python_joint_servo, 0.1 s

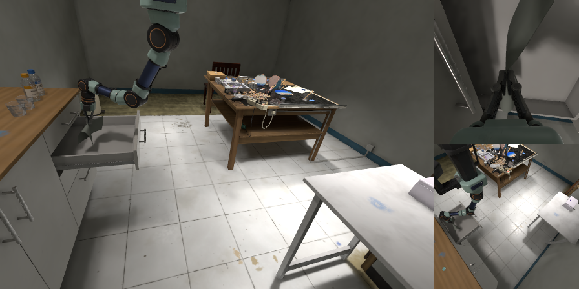R joints 29 23 77 5 -93 60, 456 -231 775, 15 0 -99, -99 -2 -15, 2. Torso joints 255. Base. Camera 35 1060 1368, -27 -82 -51, -96 25 11
arm.servo_j([0.506, 0.409, 1.341, 0.079, -1.618, 1.050])
arm.gripper.move(0.002)
torso.move(0.255)
base.move(0.000, 0.000, 0.000)

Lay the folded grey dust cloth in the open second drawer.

arm.servo_j([0.542, 0.294, 1.362, 0.157, -1.413, 0.990])
arm.gripper.move(0.006)
